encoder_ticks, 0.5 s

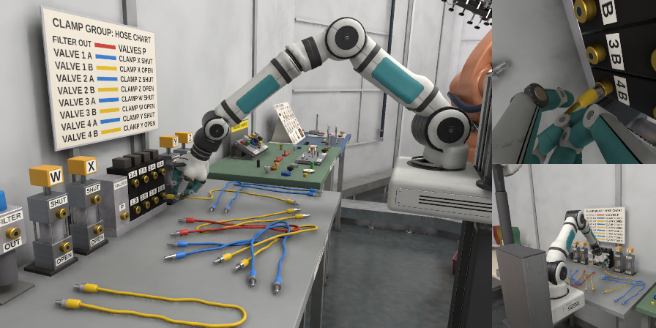R joints -22 44 85 -21 23 106, 753 241 56, 50 5 -87, 36 -92 15, 23, tips 0 -14 145, -20 7 93, 12 17 146, -14 19 147, 12 4 124. Torso joints 670. Base. Camera 123 1132 393, 40 -89 -22, -91 -42 1
1800,2551,3019,1808,2308,3253,23,0,-14,145,-20,7,93,12,17,146,-14,19,147,12,4,124,670,0,0,2048

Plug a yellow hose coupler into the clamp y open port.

1798,2535,3034,1808,2310,3254,24,0,-16,147,-20,7,94,12,17,146,-14,20,147,13,4,124,670,0,0,2048
